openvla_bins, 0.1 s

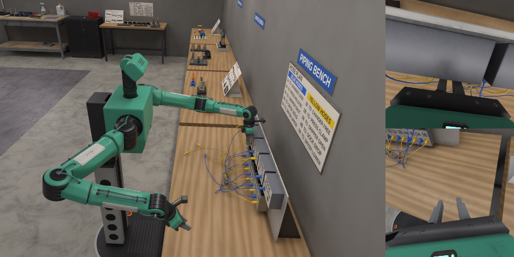R -29 415 1217, 53 57 63, 42 47 -78, 33. L 351 86 1787, 5 87 50, -3 50 -87, 13. Base. Camera 1184, 3 -87 -50

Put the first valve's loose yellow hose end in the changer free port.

128 128 128 128 128 128 78 130 128 128 128 128 128 0 128 128 128
